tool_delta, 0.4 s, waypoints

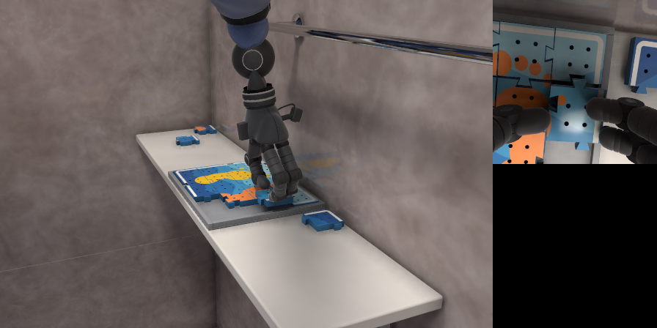R 52 367 882, 15 99 -1, 41 -7 -91, 38, tips 0 -34 159, 15 19 157, -15 34 160. Base. Camera 403, 0 33 94, 100 0 0

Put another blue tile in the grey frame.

R501500502500500500485t500508497i500501500m500489496
